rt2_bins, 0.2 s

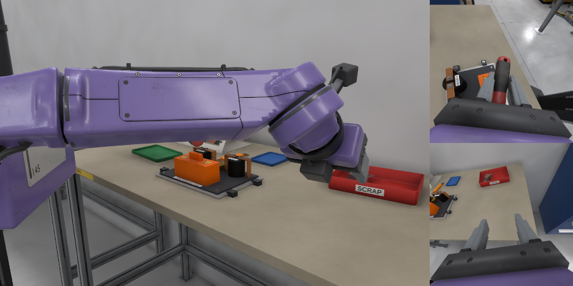R 694 -272 205, 50 65 -57, 80 -60 0, 58. L 451 208 153, 24 -73 -64, -95 -31 0, 32. Base. Camera 496 -775 381, 2 97 -25, 100 -3 -2

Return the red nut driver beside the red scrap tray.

0 128 128 128 128 128 128 98 128 128 128 128 128 128 195 146 127 105
